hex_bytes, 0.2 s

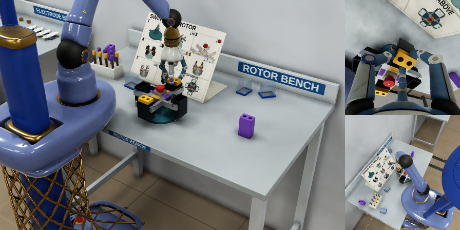R -3 825 1584, 1 100 0, 80 -1 -60, 35, tips 0 -25 147, 23 14 146, -22 13 146. Base. Camera 943, 0 53 85, 100 1 0

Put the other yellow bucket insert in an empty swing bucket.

7F9809807800800800BA28007EA7F98158118007EC811800800800800
